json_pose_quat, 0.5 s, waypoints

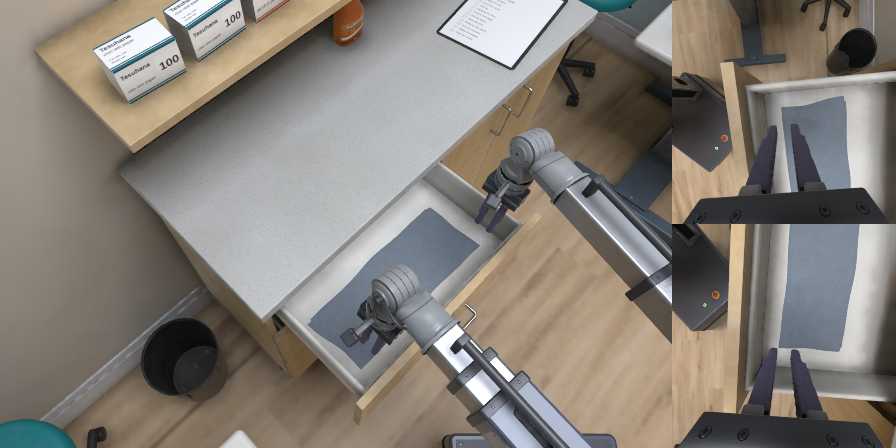R 654 234 863, -12 12 -98, 70 71 0, 19. L 387 494 862, -12 12 -99, 71 71 0, 19. Camera 130 550 1865, 46 1 -89, 0 -100 -1
{"right": {"position": [0.654, 0.234, 0.863], "rotation": [0.081, -0.380, -0.921, -0.033], "gripper": 0.019}, "left": {"position": [0.387, 0.494, 0.862], "rotation": [0.079, -0.381, -0.920, -0.033], "gripper": 0.019}}

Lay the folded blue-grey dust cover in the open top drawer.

{"right": {"position": [0.653, 0.234, 0.920]}, "left": {"position": [0.386, 0.494, 0.920], "rotation": [0.078, -0.381, -0.920, -0.033]}}
